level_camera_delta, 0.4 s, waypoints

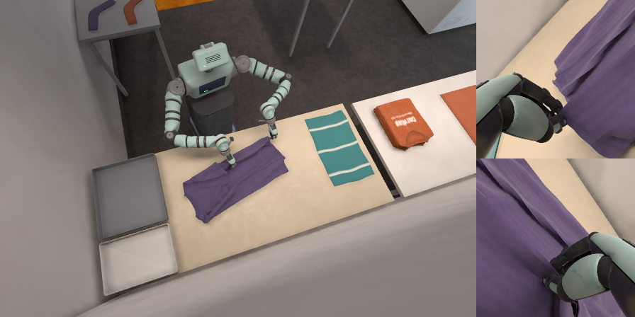R -5 1379 469, -1 100 1, 55 2 -84, 0, tips 15 40 102, 18 51 105, 3 48 105. L 259 1358 652, 5 100 -6, -55 8 83, 0, tips 14 -42 101, 18 -50 106, 4 -38 101. Base. Camera 1430, 2 94 34, 100 -3 0

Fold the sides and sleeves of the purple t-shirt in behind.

R502500496491500493500t503525485i498476488m500491495 L503510493492500495500t503477485i498524488m500503498 B500500500
